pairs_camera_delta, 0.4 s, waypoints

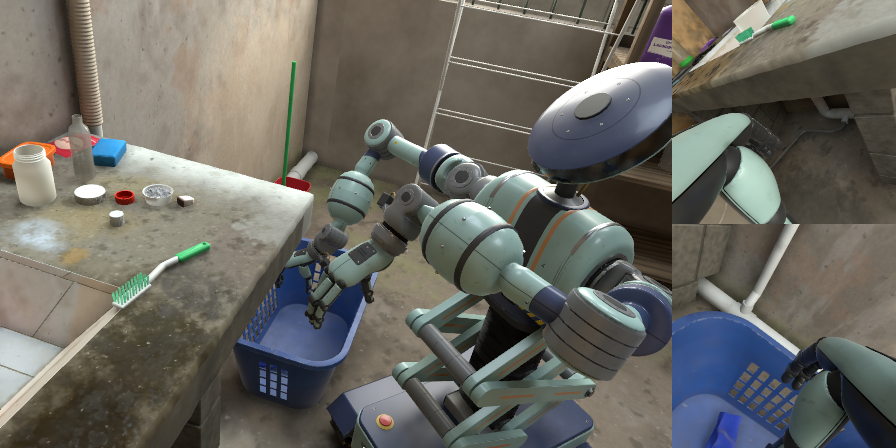R -127 186 1546, -9 85 52, -97 -20 16, 75, tips 15 1 125, 21 91 126, 4 92 125, -12 92 122. L 9 142 907, -13 84 53, 87 -16 46, 96, tips 15 12 123, 21 -106 124, 4 -106 125, -13 -107 122. Camera 1343, 13 -84 -53

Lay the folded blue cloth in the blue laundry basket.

R: position x=+3 y=-14 z=-9 rotation rx=-0.1 ry=+0.1 rz=-0.2 thumb thumb_x=+0 thumb_y=+0 thumb_z=+0 index index_x=+0 index_y=+0 index_z=+0 ring ring_x=+0 ring_y=+0 ring_z=+0 | L: position x=+0 y=+0 z=+0 rotation rx=+0.0 ry=+0.0 rz=+0.1
